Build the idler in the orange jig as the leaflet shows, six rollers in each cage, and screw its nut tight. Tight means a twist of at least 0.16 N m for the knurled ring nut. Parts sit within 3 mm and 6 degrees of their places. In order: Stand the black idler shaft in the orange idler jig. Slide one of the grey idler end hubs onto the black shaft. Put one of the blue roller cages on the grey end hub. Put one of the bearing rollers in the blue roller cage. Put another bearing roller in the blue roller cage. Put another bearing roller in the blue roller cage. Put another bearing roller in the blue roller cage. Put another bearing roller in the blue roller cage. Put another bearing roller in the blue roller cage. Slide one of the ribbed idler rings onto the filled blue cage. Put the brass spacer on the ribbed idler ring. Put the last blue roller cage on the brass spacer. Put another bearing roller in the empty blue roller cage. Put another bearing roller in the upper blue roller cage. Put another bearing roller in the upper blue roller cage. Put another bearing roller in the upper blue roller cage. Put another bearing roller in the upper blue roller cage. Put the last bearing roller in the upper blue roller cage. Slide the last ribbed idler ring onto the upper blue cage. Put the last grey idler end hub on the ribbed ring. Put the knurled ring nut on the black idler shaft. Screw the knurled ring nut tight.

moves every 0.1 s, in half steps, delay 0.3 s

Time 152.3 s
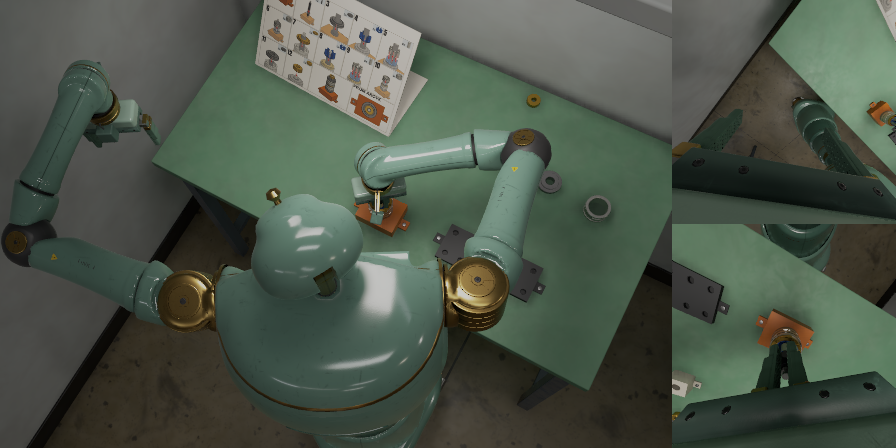C570 R489889401497600503401498484010e560816397 L367822415500600503600500501110e337792353

R500500500500500500514
R500500500500500500505
hold
hold
R500494498
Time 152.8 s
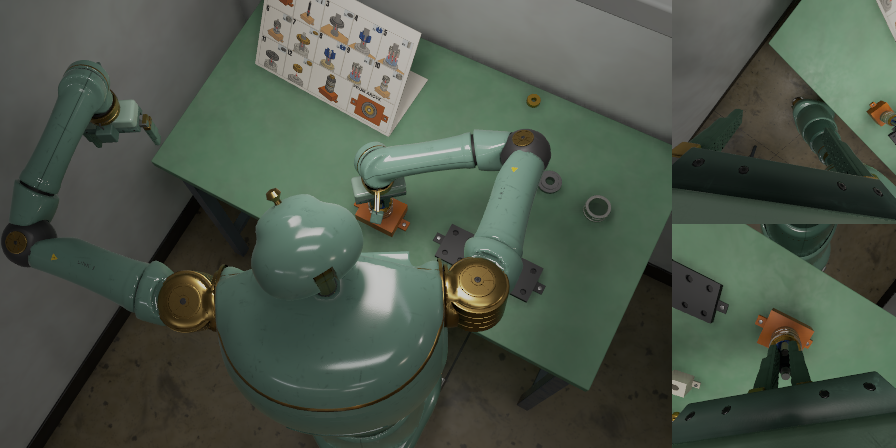C570 R489889402497600503401498484024e560816397 L367822415500600503600500501110e337792353

R500484496
R501482486
R504486468
R520494465
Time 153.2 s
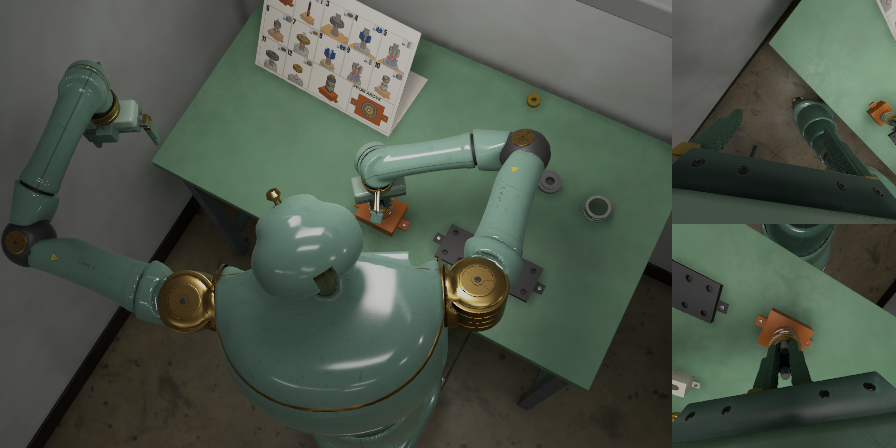C570 R489889402497600503401498484015e560816397 L367822415500600503600500501110e337792353

R543502480500496500500
R570508494500492500500
R596510501500488500500
R612512504500486500500
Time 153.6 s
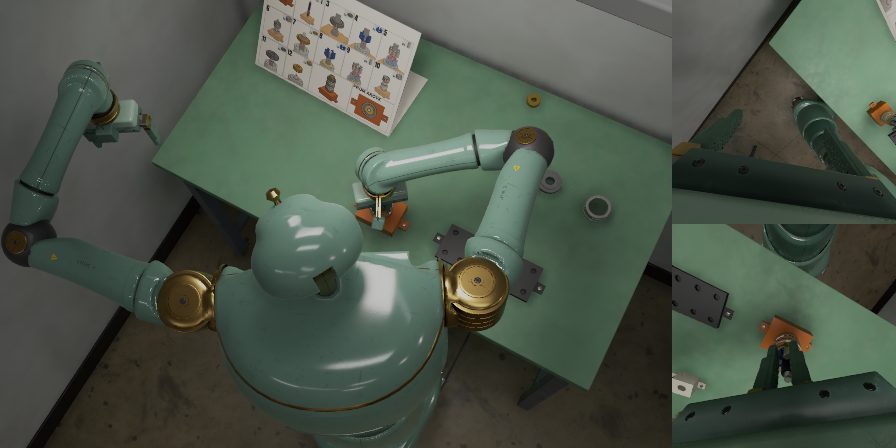C570 R491886397497600504401498484015e562814397 L366822415500600503600500501110e337792353

R618512507500486500500
R620512509500488500500
R622512509500488498500
R622512509500486498540
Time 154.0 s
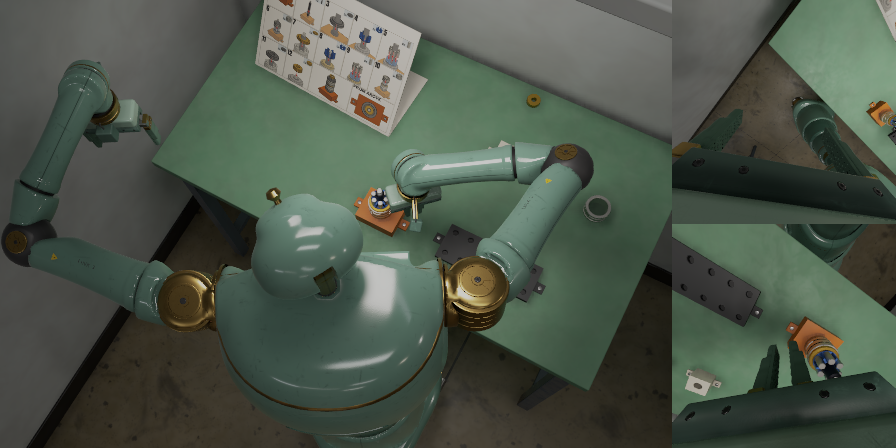C570 R511888397496600504403497476015e580814386 L367822415500600503600500501110e337792353

R622514507500486498540
R620514505500486498540
R618514507500486500527
R620516511500486500500
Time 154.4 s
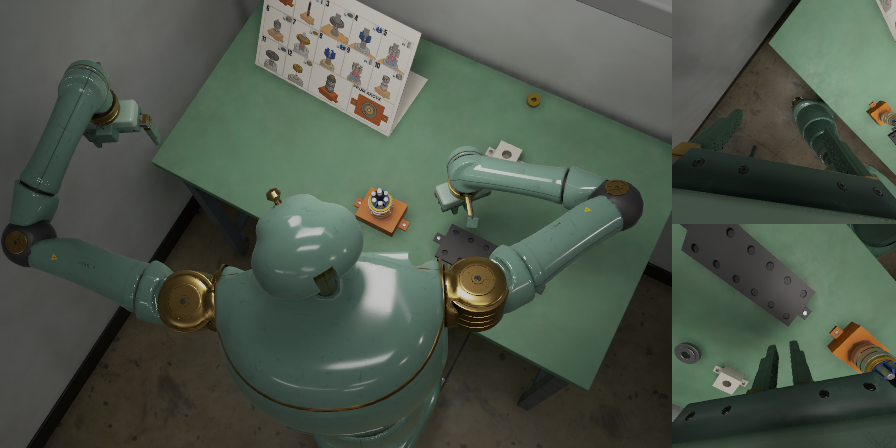C570 R537891399496600503406497466032e597811366 L367822415500600503600500501110e337792353

R621516513500486498500
R624516511500486498500
R624514509500486498500
R622514507500486498500
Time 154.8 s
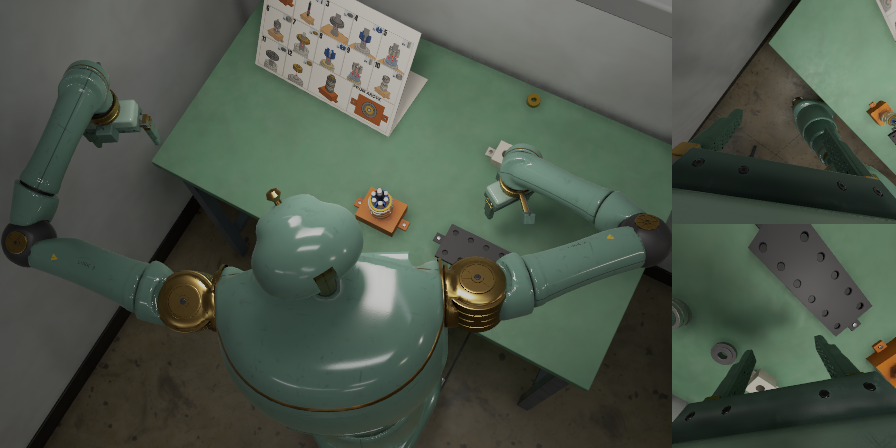C570 R564895400495600503410497456082e605808349 L367822415500600503600500501110e337792353

R620512507502486500500
R612514504502486500500
R602516504500488498500
R580524506500490498500
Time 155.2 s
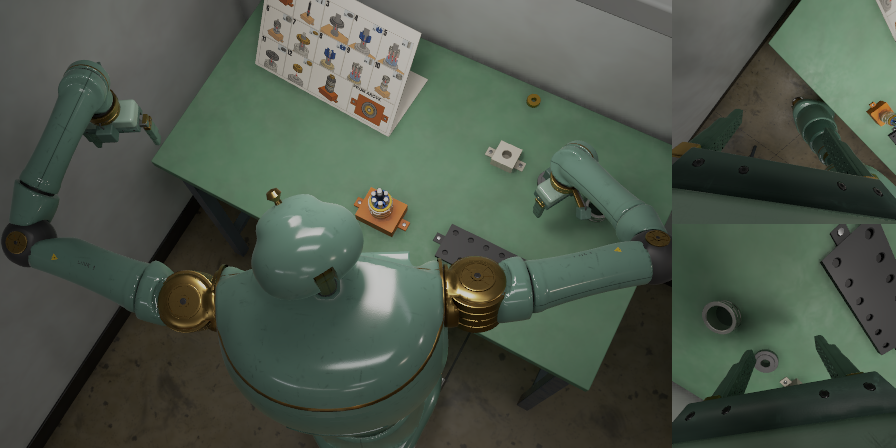C570 R591898402496600502415497447082e607807342 L367822415500600503600500501110e337792353

R550538507
R524540505
R508532502
R500520500
